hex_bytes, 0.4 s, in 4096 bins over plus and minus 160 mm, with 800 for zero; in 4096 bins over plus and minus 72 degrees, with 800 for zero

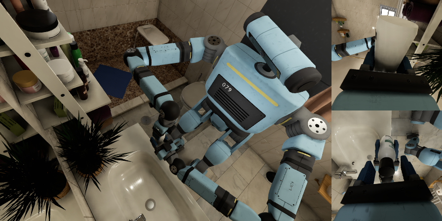R 119 652 334, 0 100 0, 66 0 75, 64. L 112 745 344, -59 0 81, -81 0 -59, 49. Camera 897, 17 81 56, 98 -21 0

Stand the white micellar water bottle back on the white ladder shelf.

80580B7AC80080067A51480080080080080080095C
